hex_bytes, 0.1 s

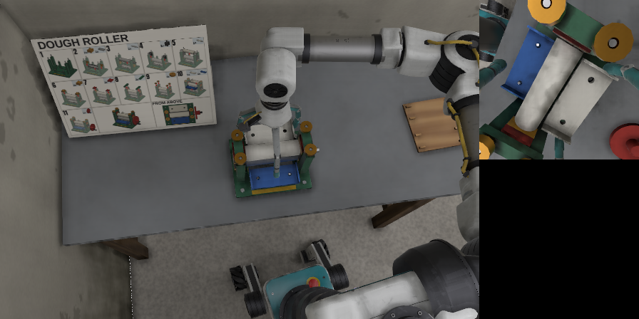R 77 1062 400, 3 99 -10, -12 10 99, 152, tips 0 -91 199, 68 38 199, -67 39 199. Base. Camera 1179, 0 95 31, 100 0 0

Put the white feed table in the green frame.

7FF7FF82880080080038D800800800800800800800800800800800800
